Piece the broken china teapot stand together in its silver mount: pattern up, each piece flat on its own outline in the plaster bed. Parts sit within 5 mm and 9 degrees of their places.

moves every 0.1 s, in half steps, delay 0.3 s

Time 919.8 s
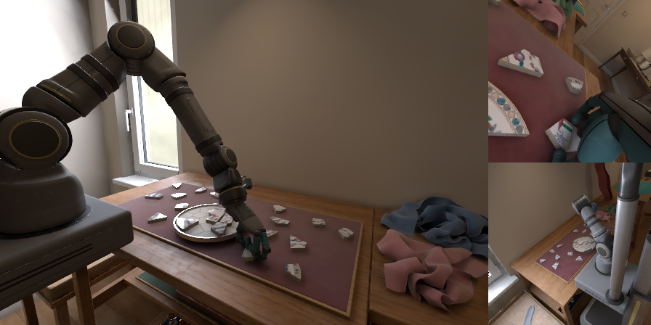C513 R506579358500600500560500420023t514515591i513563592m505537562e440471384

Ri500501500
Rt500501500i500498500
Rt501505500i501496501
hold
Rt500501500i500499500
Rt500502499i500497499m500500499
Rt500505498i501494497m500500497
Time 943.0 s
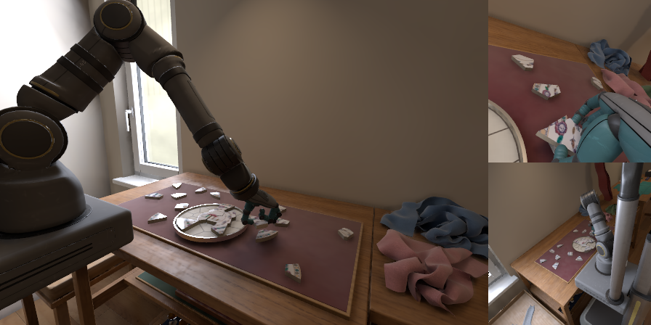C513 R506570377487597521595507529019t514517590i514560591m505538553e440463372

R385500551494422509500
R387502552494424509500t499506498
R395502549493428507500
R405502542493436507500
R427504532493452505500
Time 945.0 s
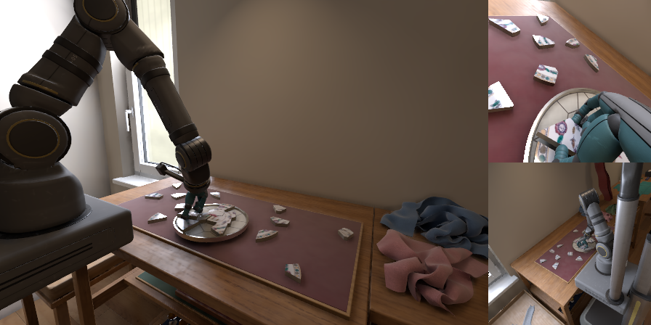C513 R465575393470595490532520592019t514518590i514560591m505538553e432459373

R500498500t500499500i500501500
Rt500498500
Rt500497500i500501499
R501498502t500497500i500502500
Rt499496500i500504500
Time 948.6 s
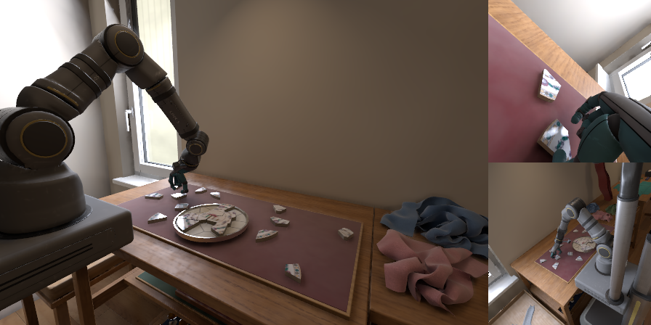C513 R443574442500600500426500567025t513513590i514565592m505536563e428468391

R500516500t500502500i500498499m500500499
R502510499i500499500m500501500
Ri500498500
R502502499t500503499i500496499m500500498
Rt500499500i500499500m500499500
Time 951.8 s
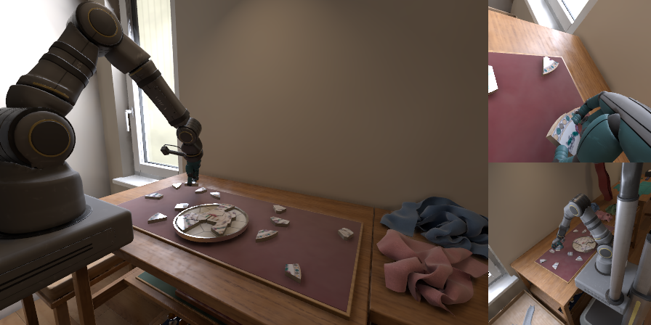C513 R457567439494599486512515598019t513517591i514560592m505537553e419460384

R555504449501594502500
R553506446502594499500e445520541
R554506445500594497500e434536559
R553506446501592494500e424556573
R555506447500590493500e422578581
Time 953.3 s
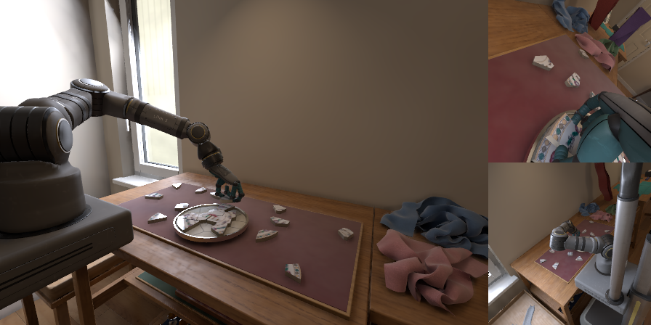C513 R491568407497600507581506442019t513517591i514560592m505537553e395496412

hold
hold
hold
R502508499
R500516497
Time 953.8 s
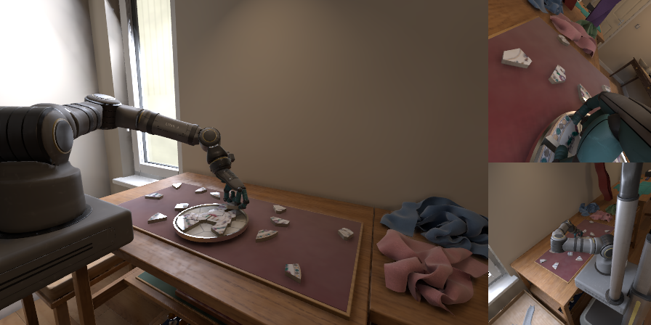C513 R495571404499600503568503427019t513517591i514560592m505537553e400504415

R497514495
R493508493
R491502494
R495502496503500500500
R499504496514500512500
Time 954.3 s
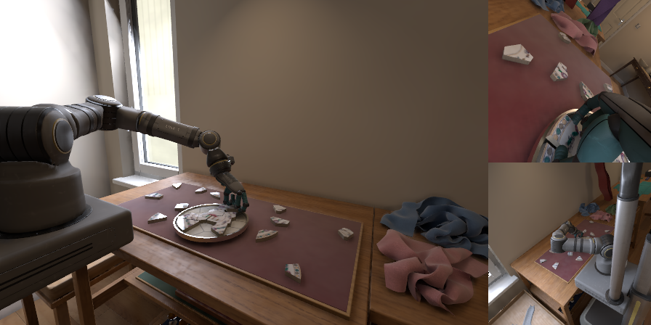C513 R495574403499600503568503427019t513517591i514560592m505537553e400505415

R502508496523500523500t501504499i501495499m500500499
R505504497522500521500t500501500i500498500m500500499
R503500498t500499500i500501500m500500501
Rt500498500m500500501
Rt500498500i500502499
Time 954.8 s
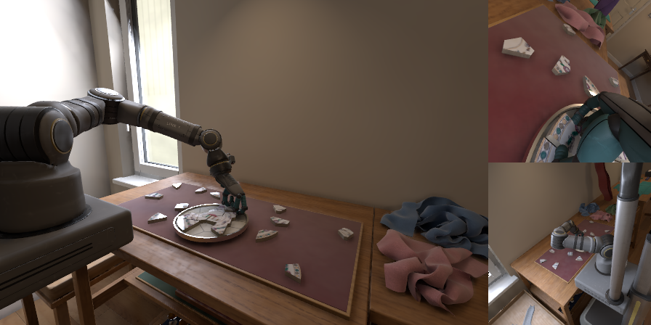C513 R494574403491599512567515428019t514518590i514561592m505537553e403500414

Rt499497500
Rt499496500i499504500
Rt499498500m500499503
R501496502t500499500m500500505e498506501
R500478500m500499506e494498499
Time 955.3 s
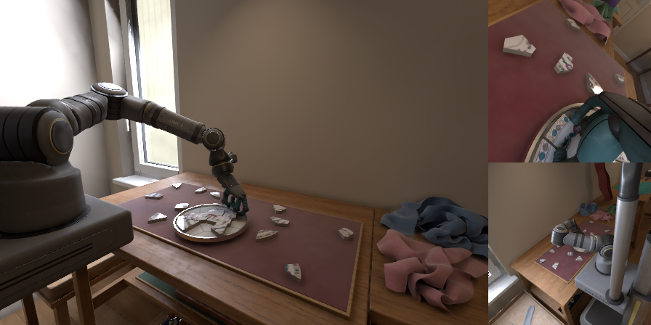C513 R494574403488598515567519428023t513514591i514563591m505537554e406497413

R498462501500498500500t500499500i500501500m500500505e488488496
R477464509497488500500m500500504
R450480520495476496500
R414496531491460491500
R390504538490448490500
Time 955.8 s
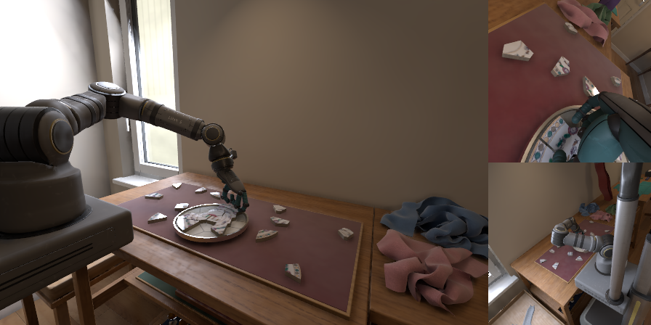C513 R494570403488598515568519429026t513512591i513566592m505536560e405496413

R375510541489442488500e360488449
R373512542491442487500
R384512540492446486500
R398512535494452487500
R422516528496464491500
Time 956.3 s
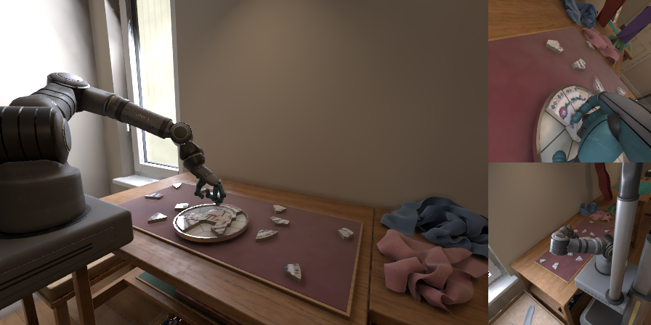C513 R473570410492600505589509455027t513512591i513567592m505537562e383491407

R445522519498474494500
R471518511
R488510504500494500500
hold
hold
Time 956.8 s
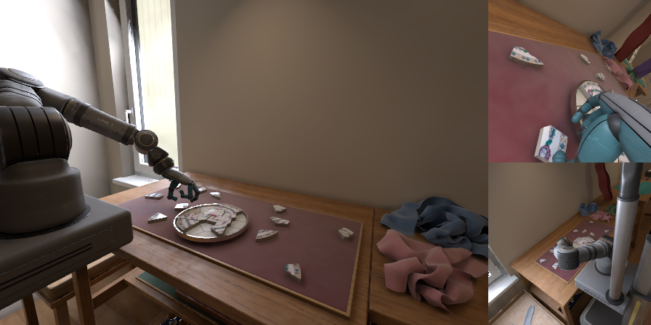C513 R453574417500600500599500485027t513512591i513567592m505537562e361492393

hold
R502510499
R502520499
R502526499
R502522499t500502500i500498500
R502516499t500503499i500497499
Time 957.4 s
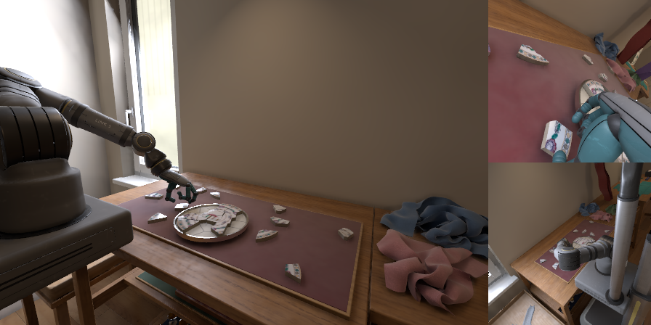C513 R452575417500600500599500485027t513512591i513567592m505537562e361492393

Rt500502500i500498500
R501504502t500502500i500498500
Rt501500500i500501500
Ri500501500
R502500499t500501500i500497500
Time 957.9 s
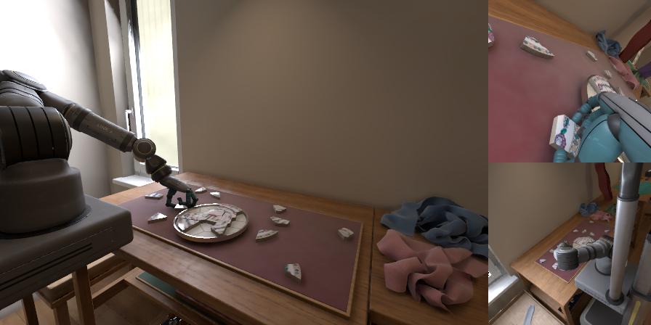C513 R452579417500600500599500485024t513514590i513564591m505537562e362493394

Rt500504500i500495500
hold
Rt500501500i500499500
Rt500503499i500497498m500500499
Rt500505499i501495498m500500497
Ri501494498
R502494499t501507499i501493499m500500497
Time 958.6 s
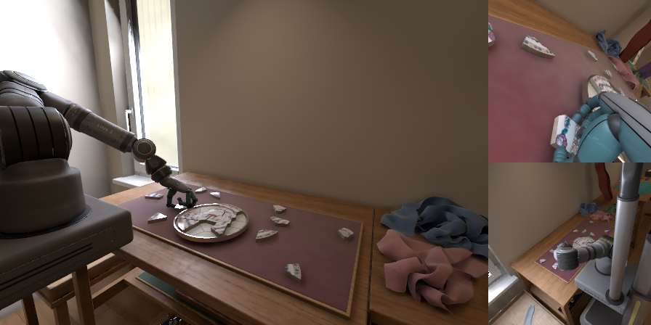C513 R452579417500600500599500485022t513515591i513563592m505537562e362493395

R501488502m500500497
R501478502i501493498
R503472500m500500497
R502470499
R503474500
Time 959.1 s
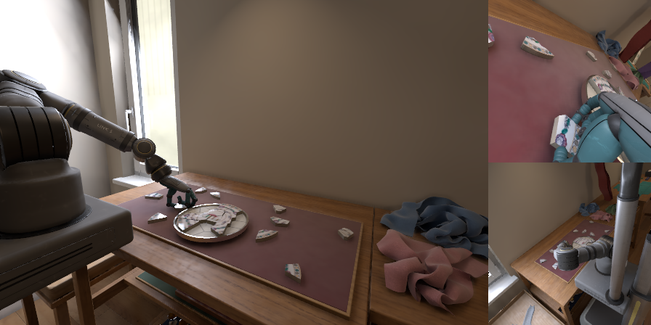C513 R452578417500600500599500485020t514516591i514562592m505537558e362492394

R501482502t500507498m500500498e493504493
hold
hold
Rm500501499
hold
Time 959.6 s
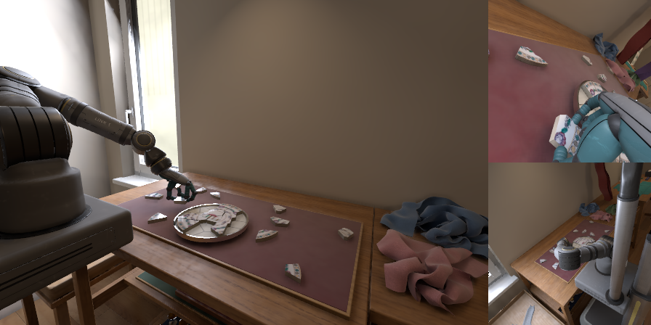C513 R452573417500600500599500485020t514516591i514561591m505537554e361492392

R508498497
R530490491500490500500
R561482482500480500500
R588484475500470500500
R601490471500466500500
R600496469500464500500
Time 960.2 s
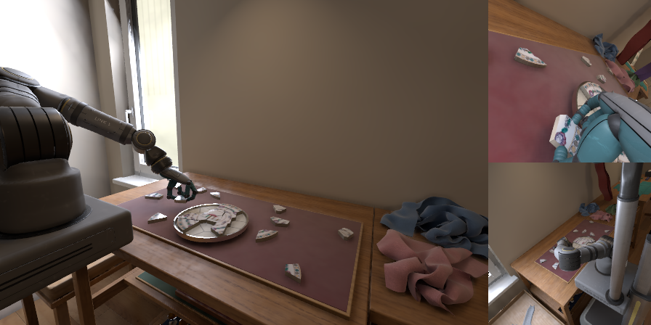C513 R455572416500600500599500489020t514516591i514561591m505538553e365487394

R589498470500466500500
R579494474502468499500
R572490477503470498500
R570490475503468498500
R569492474503466498500
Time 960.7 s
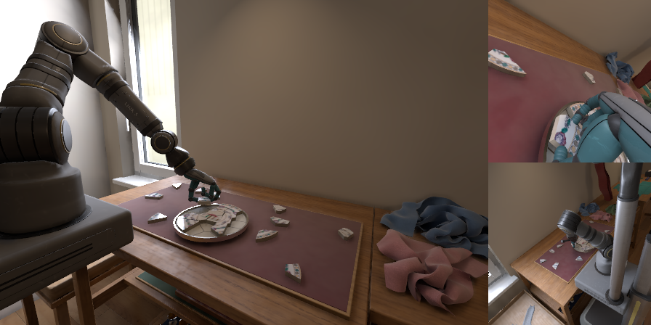C513 R473571410499600499599501512020t514517591i514561591m505538553e398465392

R567496470502464499500
R561498469503464500500
R556498466503462500500
R550500463501458502500
R546502461501456502500
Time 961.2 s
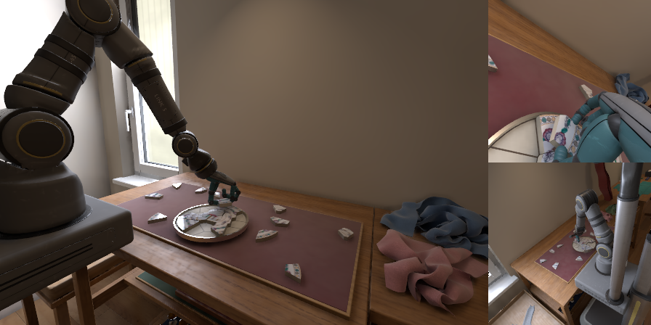C513 R490570404501600500592500539020t514517591i514561591m505538553e430457370

R537506459501454502500
R530506459504452502500
R520504459504450502500
R513498459503450500500
R501496460504454499500
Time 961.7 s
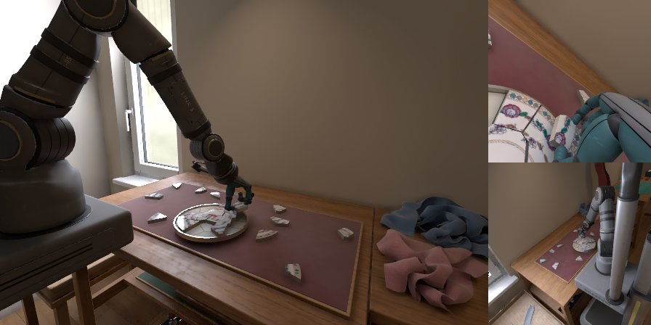C513 R499570397500600500576500565020t514517591i514562591m505538553e443461351

R490496465503458500500
R484500474503464500500
R486506483503472500500
R489510491503482500500
hold
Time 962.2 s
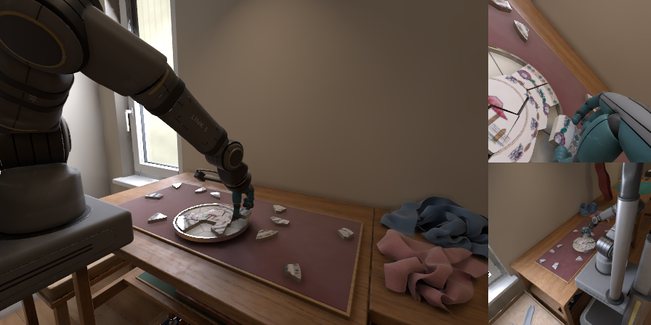C513 R501570388500600501548499588020t514517591i514562591m505538553e449481314

hold
hold
hold
hold
hold
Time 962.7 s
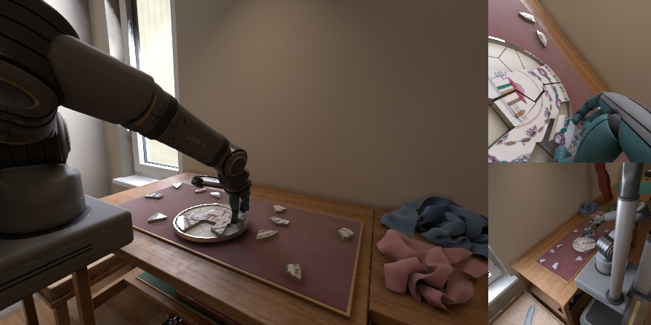C513 R499571386499600503535498594020t514516591i514562591m505538553e447490306

R498502501498500501500
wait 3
R499500498
R499502496503500500500
R500508497
R502512499
R499510506
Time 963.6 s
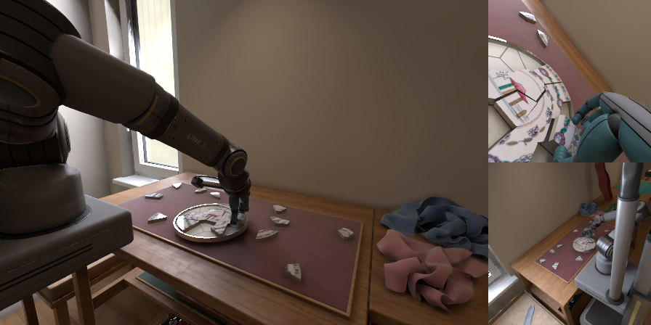C513 R499572386499600502535498594020t514516591i514562591m505538553e448489306

R494504509
R494500509
R495502506
R498508504
R498512501
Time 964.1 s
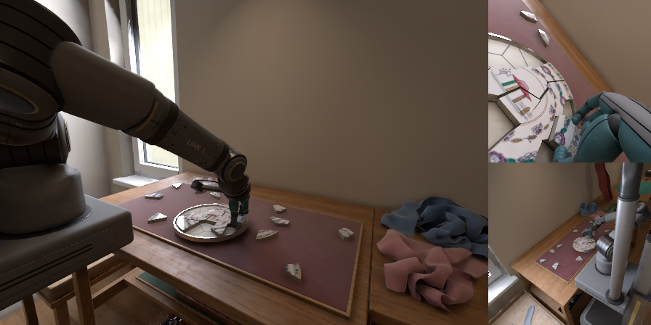C513 R498573386499600503535497594020t514516591i514562591m505538553e448491306

R498512501
Rt501505499i501495499
Rt500502500i500498500
R501500502t500499500i500501500
Rt500498500i500501500
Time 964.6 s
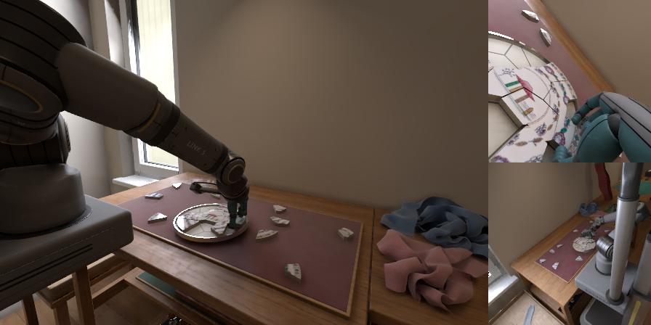C513 R498575386499600503535497594020t514517591i514562591m505538553e449491307

Rt500498500i500502500
Rt500497500i500502500
Rt499496500i500504500
Ri499503500m500500501
R500496500m500499504
R500478500m500500505
R497460500500496500500t500502500i500499500m500499508
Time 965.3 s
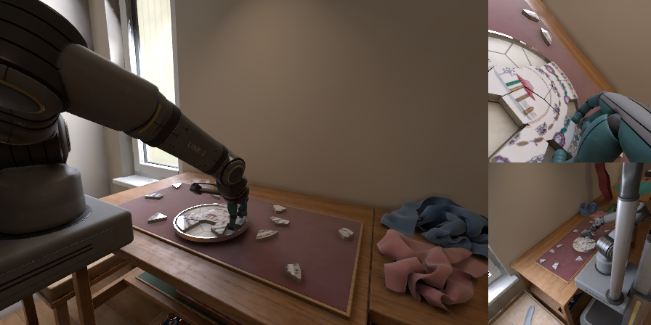C513 R498575386499600503535497594028t513511591i513566592m505538553e449491307

R484458499502482499500t500503500i500497499m500499505
R469470497504462499500t500502500i500499500m500500504
R449482494509440499500t501501500
R435488491512422499500m500500501
R424490489514410500500
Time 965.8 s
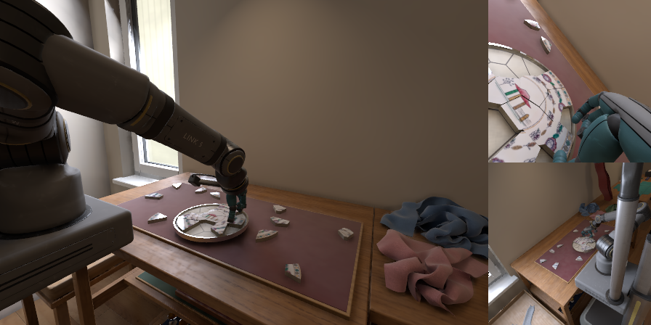C513 R496570386499600504529497596025t513513591i513565591m505536561e446490305

R422492489516406501500
R423496491515404504500
R425500491513406505500e525548514
R429502493512412506500e533540523
R438504495509424509500e534532525
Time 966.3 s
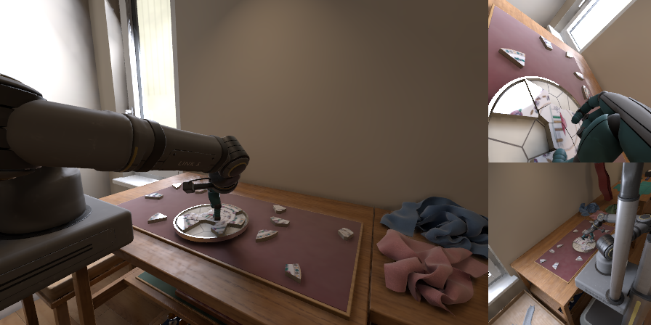C513 R479567384494599512462486592025t514513591i513566592m505536563e445509297

R453506496505440507500
R467514498503458505500
R480526499502476503500
R491538501
R498536501
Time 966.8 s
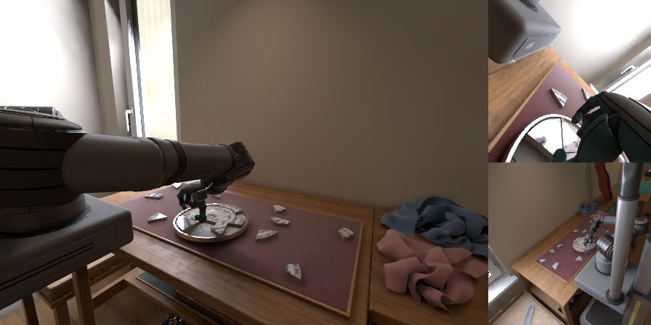C513 R466568382483598513421479558025t514513591i513566592m505536563e451515302

R500524503
R498512504
R495504506
R491500509
R491498509
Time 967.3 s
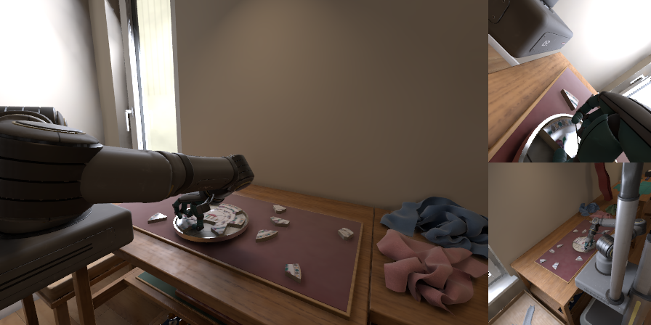C513 R465574383481597513419477554025t514513591i513566592m505536563e452517303

hold
hold
R501496502
R503490500
R503474500
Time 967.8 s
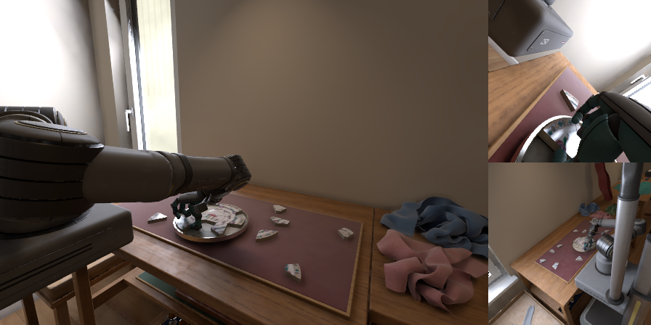C513 R463574384481597513419478554025t514513591i513566592m505536563e452517304

R501462502
R501468502
hold
hold
hold
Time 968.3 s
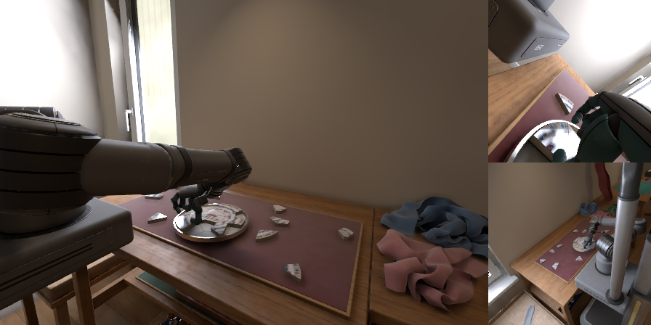C513 R464569384482597513419478554025t514513591i513566592m505536563e452515303

R526498499499516498500t500501500i500499500
R554496497498536497500t500502499i501497499m500500499e488500486
R587496495495560496500t500501500i500499500m499500500e483500483
R613498497494578495500t500502500i500498500m500500499
R629502496492588496500t500500501i500501500m500500501
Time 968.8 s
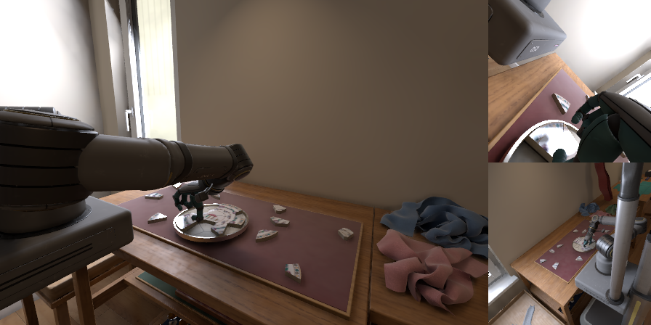C513 R466568384483598513422478558025t514513591i513565592m505536563e451515303

R635504494492590496500m500500501
R635504494492592496500t500499500i500501500m500500501
R635504494492592496500
R635504494493592497500m500500499e514466517
R636506495492592499500e522458528
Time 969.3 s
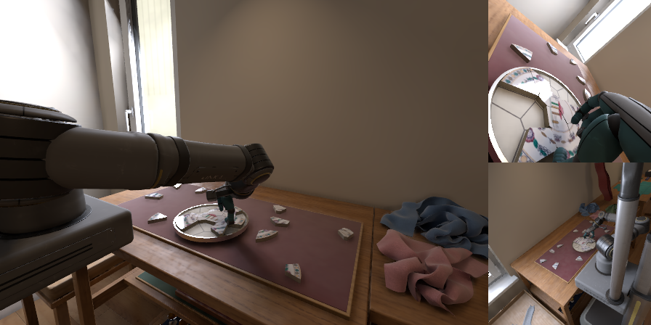C513 R492569382494599515469484594023t514515591i514565591m505536563e449513301

R637508497491592501500
R636510500491592501500
R636508500491592501500
R636504500491592501500
R638504499492592503500
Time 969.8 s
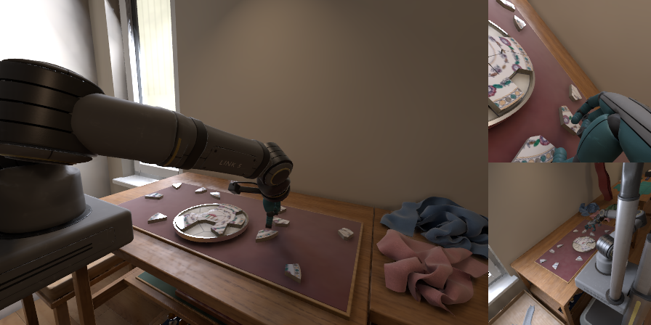C513 R522570381502600509537491592024t514514591i513565591m505536562e453504306

R638504499494592502500
R628504498496584501500
R614502499496574501500
R585504499496558501500
R559504500496540501500
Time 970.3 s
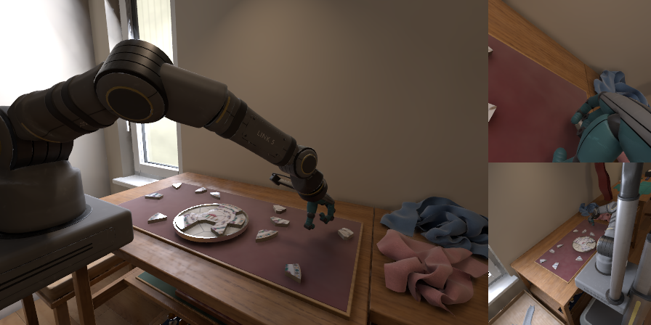C513 R552573379500600502588499547024t514514591i513565591m505536562e465493331

R530502501497522500500
R513502501499510498500
hold
hold
hold
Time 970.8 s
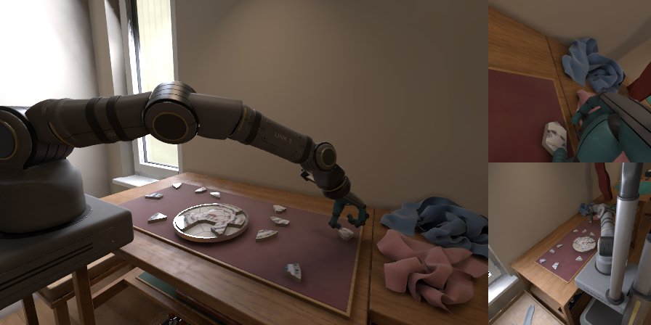C513 R567574379499600501599501514024t514514591i513565591m505536562e470503350

R501510504
R499520506
R499526506
R498524504t500502500i500498500
R498518501
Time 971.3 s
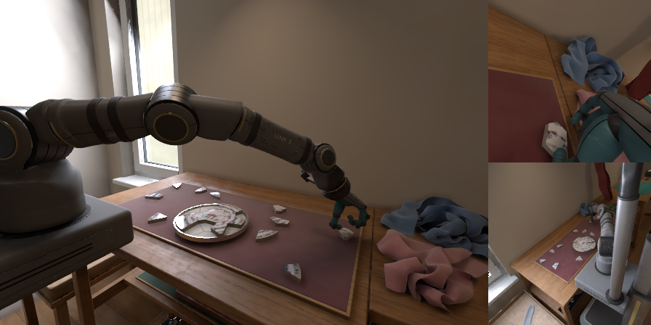C513 R568575379500600500599500513024t514514591i513565591m505536562e470504351

R498512501i500498500
Ri500498500
Rt500504499i501496499m500500498
Rt500506498i501494498m500500497
hold
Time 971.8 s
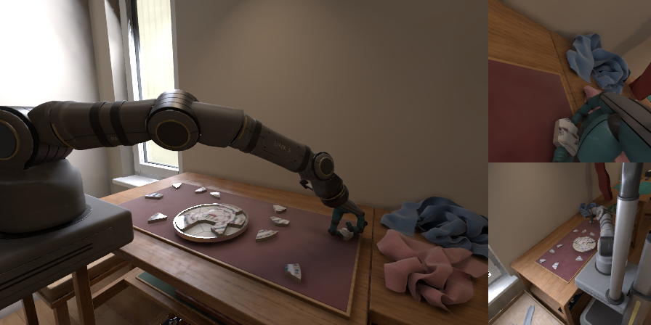C513 R567579380500600500599500513021t514516591i514563591m505536562e471507352

Rt501505499i501495499m500500497
R498496501
R498490501t501505499i501494499m500500497
R498482501t500506499
R497474500m500500497
